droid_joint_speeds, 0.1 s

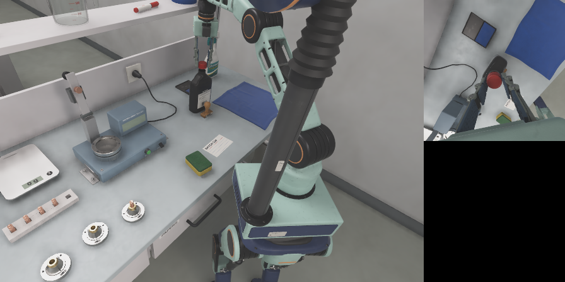R joints -24 47 -4 47 3 85 -161, 621 245 250, 1 0 -100, 4 -100 0, 38. Torso joints 405. Camera -447 342 743, 74 -13 -67, -9 -99 9

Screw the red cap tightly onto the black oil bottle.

[0.00, -0.01, 0.00, 0.05, 0.00, -0.04, 0.00, 0.79, 0.000]
